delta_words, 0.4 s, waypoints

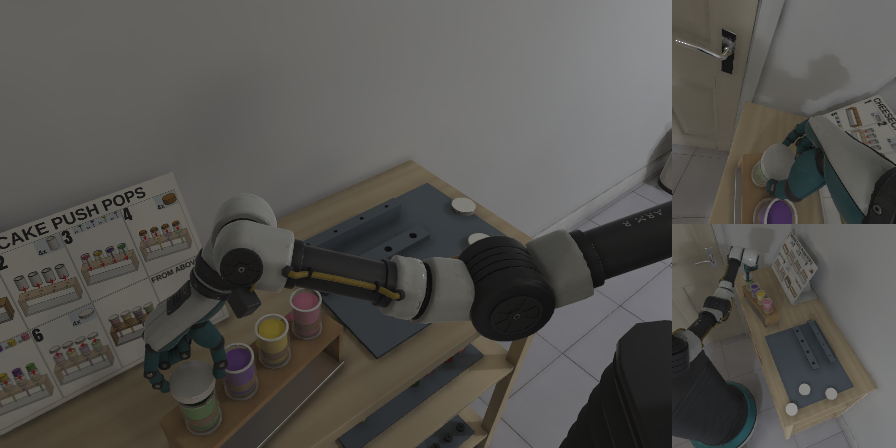R -188 592 384, 7 98 -16, -95 2 -30, 36, tips 15 10 124, 15 78 125, 7 45 64, -10 42 58, -22 41 52. Base. Camera 803, 0 65 76, 100 -1 0

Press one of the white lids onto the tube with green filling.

R down 8 tipaway 0 close 15t500507499i501493499m500500500r500500500l500500500 B500500500
